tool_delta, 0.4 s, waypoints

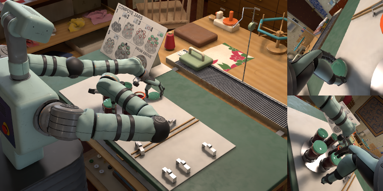R -120 1043 1334, 0 100 1, 37 -1 93, 73, tips 13 -3 105, 18 82 105, 3 82 105. L 37 1174 1578, 0 100 0, -99 0 -16, 52, tips 13 -7 104, 18 -72 105, 3 -73 105. Base. Camera 1195, -1 60 80, 100 1 0

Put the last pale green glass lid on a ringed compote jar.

R416448509501499516500t500500500i500500500m500500500 L502502460500500498485t501484498i500511499m500507499 B500500500
